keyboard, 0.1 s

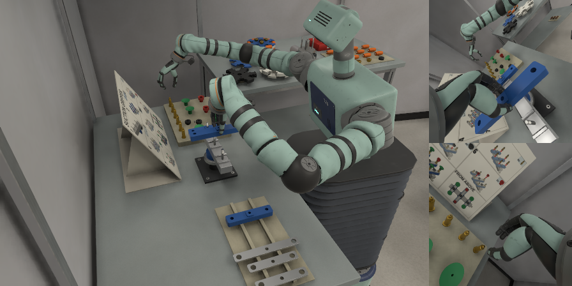R -223 646 1343, 0 100 0, -95 0 -30, 30, tips 13 18 104, 18 60 105, 4 61 105. L -2 572 874, 1 100 -1, 29 -1 -96, 24, tips 12 -21 104, 17 -57 105, 4 -58 106. Base. Camera 750, -2 58 81, 100 3 0

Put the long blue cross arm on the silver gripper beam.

R> x1 L> a4 f4 w11 x15
